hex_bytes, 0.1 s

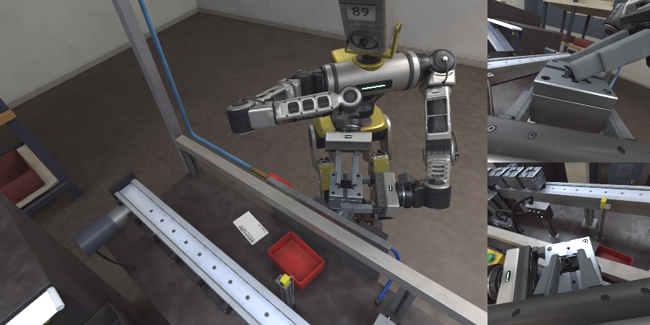R 166 619 508, -16 61 -77, -98 1 21, 27. L 168 671 504, -97 9 21, 21 0 98, 80. Camera 967, -11 71 70, 99 16 0

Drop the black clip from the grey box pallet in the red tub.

8057FB7FE7FF7F77FCE198008008008008008005D9
